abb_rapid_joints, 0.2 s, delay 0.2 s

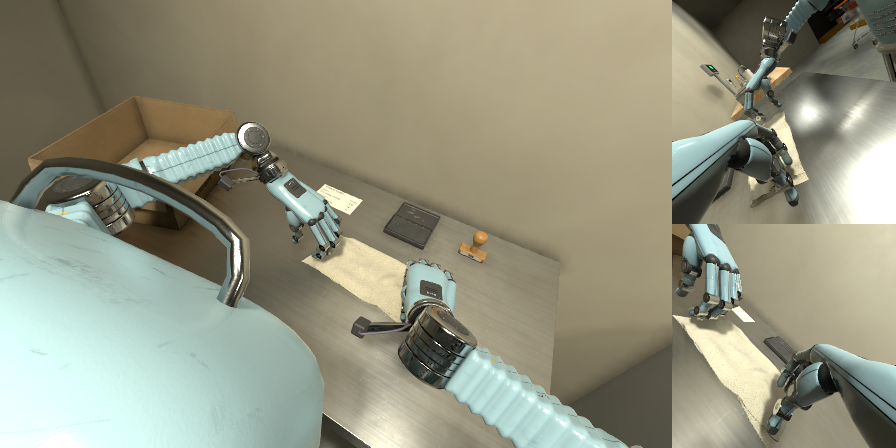R joints 66 62 -55 134 32 -77 73, 530 -70 948, 10 2 -99, 97 23 10, 50, tips 16 56 128, 25 122 127, 6 123 127, -12 123 123, -27 125 107. L joints 64 66 -45 79 122 -78 -67, 543 177 942, 0 5 -100, 0 100 5, 40, tips 16 -61 128, 24 -117 128, 7 -118 127, -11 -118 122, -28 -121 107. Torso joints 331. Camera 135 -91 1462, 66 33 -68, 51 -85 9
T_ROB_R: MoveAbsJ [65.7,62.3,-55.5,134.2,32.1,-77.3,73.2], vmax, fine, tool0;
T_ROB_R: g_MoveTo 49.6;
T_ROB_R: Set_thumb [16.1,56.2,128.0];
T_ROB_R: Set_index [24.7,122.0,127.3];
T_ROB_R: Set_middle [6.4,122.7,127.2];
T_ROB_R: Set_ring [-11.5,122.9,122.7];
T_ROB_R: Set_little [-27.3,125.3,106.5];
T_ROB_L: MoveAbsJ [64.5,65.5,-44.6,79.5,122.1,-78.2,-67.2], vmax, fine, tool0;
T_ROB_L: g_MoveTo 39.8;
T_ROB_L: Set_thumb [15.8,-61.0,127.5];
T_ROB_L: Set_index [24.5,-117.1,127.7];
T_ROB_L: Set_middle [6.6,-117.5,127.1];
T_ROB_L: Set_ring [-11.5,-117.8,122.4];
T_ROB_L: Set_little [-28.0,-120.6,106.5];
Set_torso [330.8];

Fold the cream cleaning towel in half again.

T_ROB_R: MoveAbsJ [62.5,71.3,-54.1,132.4,40.5,-53.8,57.5], vmax, fine, tool0;
T_ROB_R: g_MoveTo 49.2;
T_ROB_R: Set_thumb [16.2,56.2,128.1];
T_ROB_R: Set_index [24.8,122.0,127.0];
T_ROB_R: Set_middle [6.4,122.7,127.1];
T_ROB_R: Set_ring [-11.5,123.1,122.7];
T_ROB_R: Set_little [-27.3,125.7,106.7];
T_ROB_L: MoveAbsJ [64.5,65.5,-44.6,79.5,122.0,-78.2,-67.2], vmax, fine, tool0;
T_ROB_L: g_MoveTo 39.9;
T_ROB_L: Set_thumb [15.8,-61.1,127.5];
T_ROB_L: Set_index [24.5,-117.3,127.7];
T_ROB_L: Set_middle [6.6,-117.7,127.1];
T_ROB_L: Set_ring [-11.5,-118.0,122.4];
T_ROB_L: Set_little [-28.0,-120.8,106.5];
